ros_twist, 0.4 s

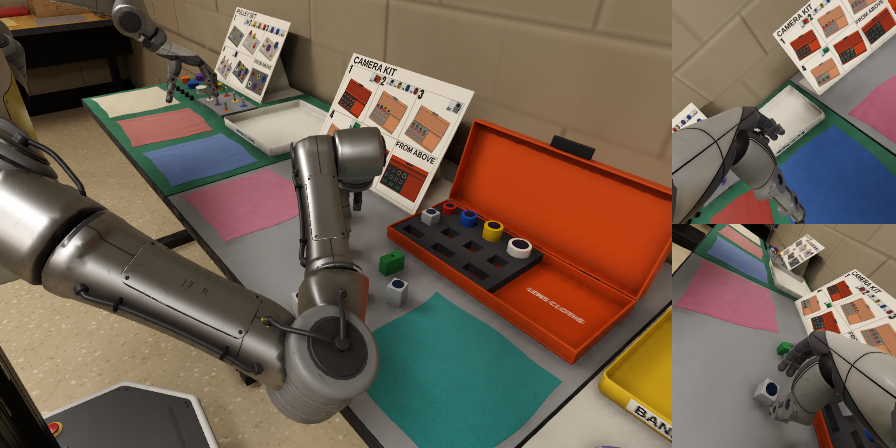R 587 -123 73, 0 0 -100, 46 89 0, 47, tips 13 19 134, 25 82 135, 7 83 135, -11 44 71. L 493 485 179, 0 0 -100, -100 0 0, 104, tips 9 10 133, 25 -112 135, 6 -113 135, -11 -113 131. Base. Camera 174 -764 585, 44 71 -56, 85 -53 0

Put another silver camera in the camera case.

right_twist: {linear: {x: -0.004, y: 0.002, z: -0.011}, angular: {x: 0.00, y: 0.00, z: 0.01}}
right_gripper: {position: 0.047}
right_thumb: {thumb_x: 0.000, thumb_y: 0.000, thumb_z: 0.000}
right_index: {index_x: 0.000, index_y: 0.000, index_z: 0.000}
right_middle: {middle_x: 0.000, middle_y: 0.000, middle_z: 0.000}
right_ring: {ring_x: 0.000, ring_y: 0.000, ring_z: 0.000}
left_twist: {linear: {x: 0.000, y: 0.000, z: 0.000}, angular: {x: 0.00, y: 0.00, z: 0.00}}
left_gripper: {position: 0.104}
left_thumb: {thumb_x: 0.000, thumb_y: 0.000, thumb_z: 0.000}
left_index: {index_x: 0.000, index_y: 0.000, index_z: 0.000}
left_middle: {middle_x: 0.000, middle_y: 0.000, middle_z: 0.000}
left_ring: {ring_x: 0.000, ring_y: 0.000, ring_z: 0.000}
cmd_vel: {linear: {x: 0.000, y: 0.000}, angular: {z: 0.000}}
